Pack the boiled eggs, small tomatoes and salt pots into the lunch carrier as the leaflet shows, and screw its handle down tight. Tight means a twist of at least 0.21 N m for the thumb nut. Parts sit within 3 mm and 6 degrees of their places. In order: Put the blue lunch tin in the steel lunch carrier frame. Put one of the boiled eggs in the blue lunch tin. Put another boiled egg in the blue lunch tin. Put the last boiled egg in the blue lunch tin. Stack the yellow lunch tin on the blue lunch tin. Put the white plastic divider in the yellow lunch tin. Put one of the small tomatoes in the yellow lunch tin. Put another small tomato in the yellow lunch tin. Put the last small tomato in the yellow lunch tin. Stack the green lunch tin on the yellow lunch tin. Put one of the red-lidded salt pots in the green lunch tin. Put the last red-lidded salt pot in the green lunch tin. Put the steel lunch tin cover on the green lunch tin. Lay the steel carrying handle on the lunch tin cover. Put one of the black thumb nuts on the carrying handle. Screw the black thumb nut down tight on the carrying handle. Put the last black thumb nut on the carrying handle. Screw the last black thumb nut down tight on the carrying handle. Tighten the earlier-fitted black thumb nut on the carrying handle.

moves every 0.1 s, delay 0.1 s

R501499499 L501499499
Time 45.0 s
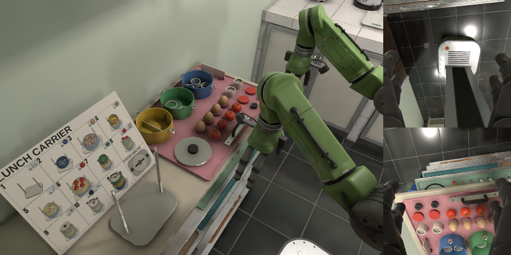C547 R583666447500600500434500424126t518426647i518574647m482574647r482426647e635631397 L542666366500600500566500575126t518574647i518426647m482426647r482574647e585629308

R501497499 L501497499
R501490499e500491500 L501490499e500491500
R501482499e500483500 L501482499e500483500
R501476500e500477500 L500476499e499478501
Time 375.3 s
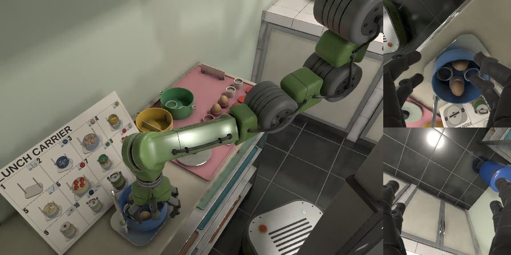C547 R683670521499600500400499505126t518426647i518574647m482574647r482426647e672626447 L472682340499600500402499479071t518543646i518456647m482456646r482544647e542619373

L502454502
L501455507
L500457514t500497500i500503500m500503500r500497500
L501461526501496499500t500491500i500508500m500509500r500492500
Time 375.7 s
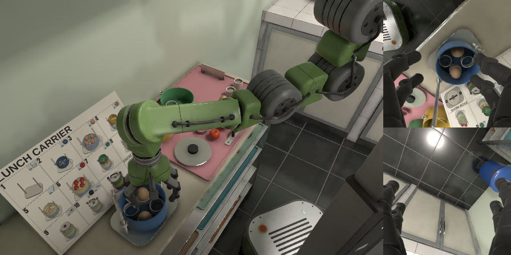C547 R683670521499600500400499505126t518426647i518574647m482574647r482426647e672626447 L472663342499600500402499479071t518543646i518456647m482456646r482544647e542612373

L502466536501491499500t500488500i500512500m500512500r500488500e501492512
Re500500500 L502475546501487499500t500489500i500512500m500512500r500488500e503501515
Re500498500 L501485553501486499500t500497500i500505500m500504500r500495500e502506517
L500492557502486499500t500494499i500510498m500510498r500490498
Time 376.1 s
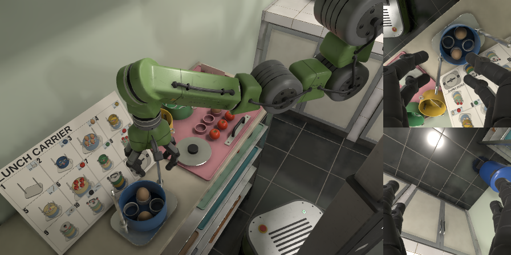C547 R683670521499600500400499505126t518426647i518574647m482574647r482426647e672626447 L472651358499600500406499466047t518531646i518468647m482468647r482532647e543609378

L501497558502486500500t501500500i500501500m500501500r500499500
L504499558502486500500t500496500i500506499m500505499r500495499
L507500558501486500500t500500501i500499501m500499501r500501501
L510500558501486500500
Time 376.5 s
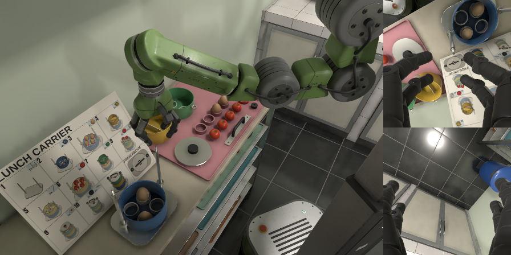C547 R683670521499600500400499505126t518426647i518574647m482574647r482426647e672625447 L472649382498600502415499448040t519529646i518473646m482472646r482528646e545612386

L512500557502486500500
L513500555502486499500
L515500554501486499500i500499500
L518502552501486499500e509502514
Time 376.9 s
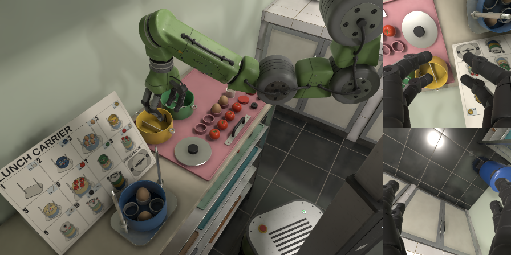C547 R684670521499600500400499505126t518426647i518574647m482574647r482426647e672625447 L477649406498600502427500432041t518529647i518472647m482471646r482529647e548615393

L520503551501485500500e510502513
L521505550501485500500
L522508550501485501500e509508513
L523514549501486501500
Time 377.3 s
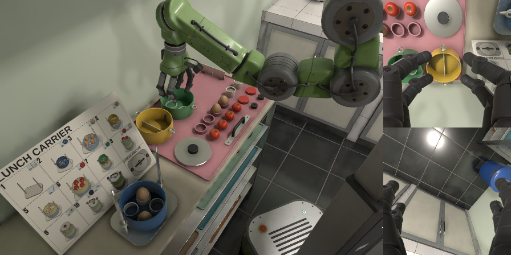C547 R684670521499600500400499505126t518426647i518574647m482574647r482426647e672625447 L484651428498600501443500418042t518529647i518471647m482471647r482529647e551617399

L524520547502486501500e512511510
L526524543502487501500
L528527540502488501500
L529531535501489501500
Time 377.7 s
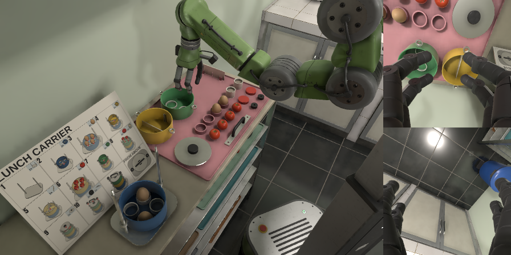C547 R684670521499600500400499505126t518426647i518574647m482574647r482426647e672625447 L494660447496600501460499408042t518529647i518471647m482471647r482529647e556621403

Re500499501 L529534533501489501500e511522505
L529537531501489501500
L529539530502490501500
L528539530502490501500
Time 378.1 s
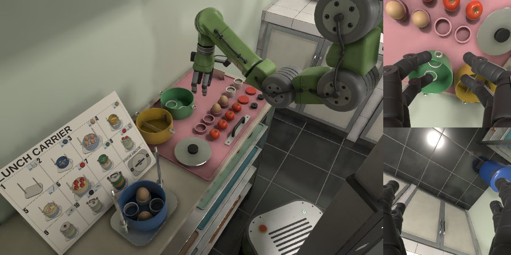C547 R684670521499600500400499505126t518426647i518574647m482574647r482426647e672625447 L506674462494600501475499403042t518529647i518471647m482471647r482529647e560630406

L527539529501490500500
L521538523501492500500
L514535515501494500500
L508529506
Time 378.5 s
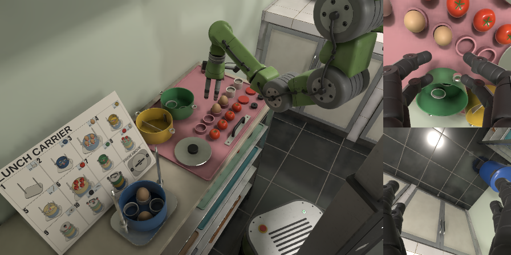C547 R684670521499600500400499505126t518426647i518574647m482574647r482426647e672625447 L516691473493600500487499401042t518529647i518471647m482471647r482529647e563638409

L503522500
L501512498
L500504498
hold
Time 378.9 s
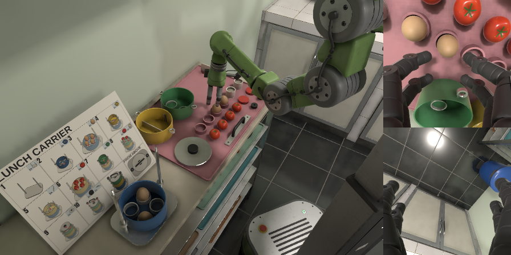C547 R684670521499600500400499505126t518426647i518574647m482574647r482426647e672625447 L518698474493600500489500401042t518529647i518471647m482471647r482529647e564641409

hold
hold
hold
L499500499
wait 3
L498508499502500498500
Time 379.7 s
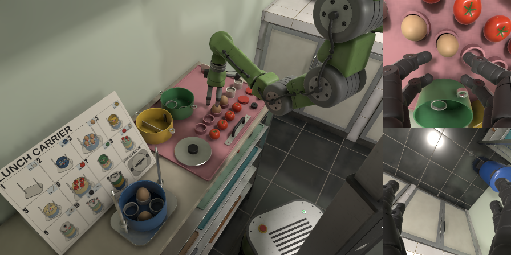C547 R684670521499600500400499505126t518426647i518574647m482574647r482426647e672625447 L517699474493600501489500401042t518529647i518471647m482471647r482529647e564641409

L496516499503500496500
L497520498
L498519498
L500515498
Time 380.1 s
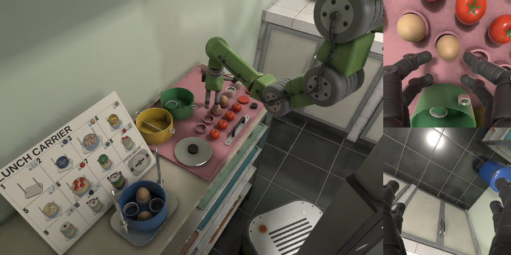C547 R684670521499600500400499505126t518426647i518574647m482574647r482426647e672625447 L516704474497600503489503401042t518529647i518471647m482471647r482529647e563642409

L500509499
L501505499
hold
hold
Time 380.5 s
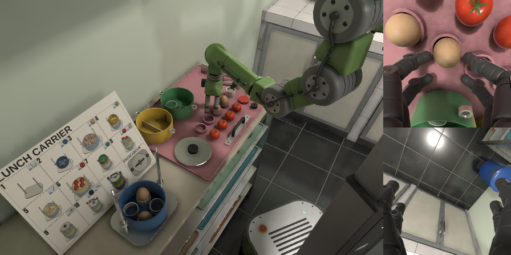C547 R684670521499600500400499505126t518426647i518574647m482574647r482426647e672625447 L516709473497600503489503401042t518529647i518471647m482471647r482529647e563643408

hold
L500499499t500498499i500503499m500503499r500497499
L501499499t500494498i500509498m500508498r500492498
Lt500496500i500504500m500504500r500496500
Lt500495499i500507499m500506499r500493499
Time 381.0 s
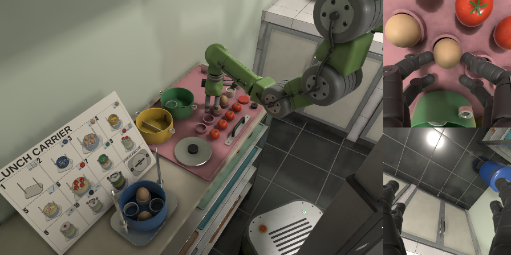C547 R684670521499600500400499505126t518426647i518574647m482574647r482426647e672625447 L516709473497600503489503401034t518525646i518475646m482476645r482525646e563643408

Lt500491498i500514496m500512497r500487497
Lt500486495i500521492m500519493r500480493
hold
Lt500483495i500523492m500513496r500488496
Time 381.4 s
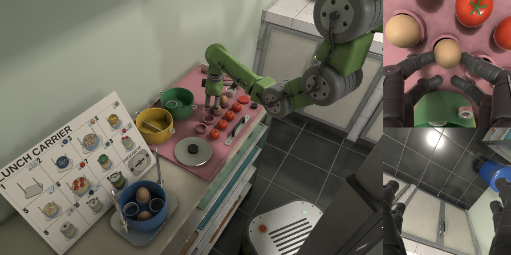C547 R684670521499600500400499505126t518426647i518574647m482574647r482426647e672625447 L516709473497600503489503401030t518523646i518477645m482490641r482510642e563643408

Li500523492
Lm500505499
Lm500505498
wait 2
Lt500492498i500512497m500502499r500497499
Lt500499500i500501500m500501500r500499500
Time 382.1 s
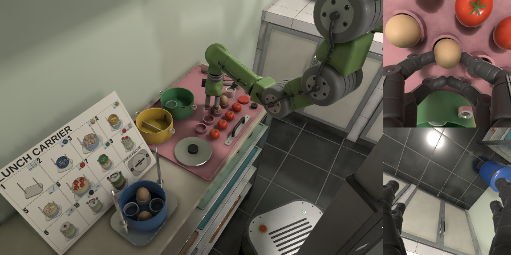C547 R684670521499600500400499505126t518426647i518574647m482574647r482426647e672625447 L516709473497600503489503401030t518523646i518477646m482494641r482506641e563643408

Lt500501500i500499500m500499500r500501500
Lt500501500i500498500m500498500r500502500
Lt500502500i500498500m500498500r500502500
Lt500502500i500498500m500497500r500503500
Lt500504499i500497499m500496500r500504500
Li500498499m500494501r500506501
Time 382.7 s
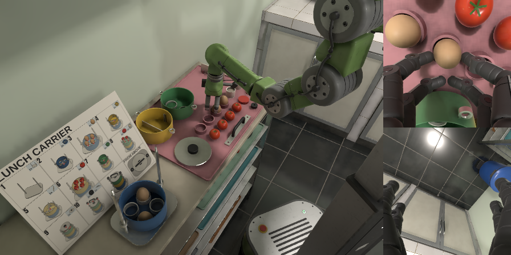C547 R684670521499600500400499505126t518426647i518574647m482574647r482426647e672625447 L516709473497600503489503401036t518526647i518474646m482491641r482509642e563643408

Lt500501500i500499500m500488503r500513503
Lt500499501i500500501m500487504r500513504
Lm500489504r500511504
Lm500493502r500507502
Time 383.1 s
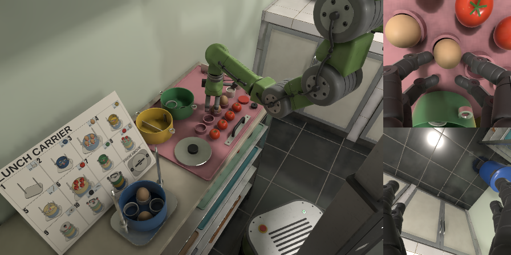C547 R684670521499600500400499505126t518426647i518574647m482574647r482426647e672625447 L516709473497600503489503401040t518528647i518472646m482479645r482521645e563643408

L501499499m500496501
L502499499
L502499499
Lr500501500
